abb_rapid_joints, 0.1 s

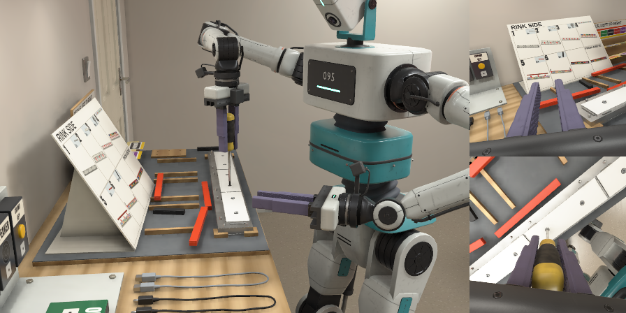R joints 113 40 -100 118 -72 86 144, 373 -136 150, 0 0 -100, -93 -37 0, 29. L joints -1 82 -34 119 -135 -27 16, 465 213 130, 69 -72 0, -72 -69 0, 24. Torso joints 399. Base. Camera 972 1128 531, -42 -86 -28, -90 44 -1
T_ROB_R: MoveAbsJ [113.3,39.5,-99.7,117.5,-71.7,86.4,144.2], vmax, fine, tool0;
T_ROB_R: g_MoveTo 28.7;
T_ROB_L: MoveAbsJ [-1.2,82.4,-34.4,119.3,-134.7,-27.1,16.5], vmax, fine, tool0;
T_ROB_L: g_MoveTo 23.9;
Set_torso [399.3];
Set_base [0.0,0.0,0.0];

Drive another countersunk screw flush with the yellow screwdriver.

T_ROB_R: MoveAbsJ [113.2,39.2,-99.7,117.6,-71.9,86.8,143.0], vmax, fine, tool0;
T_ROB_R: g_MoveTo 18.7;
T_ROB_L: MoveAbsJ [-1.2,82.3,-34.4,119.3,-134.7,-27.0,16.5], vmax, fine, tool0;
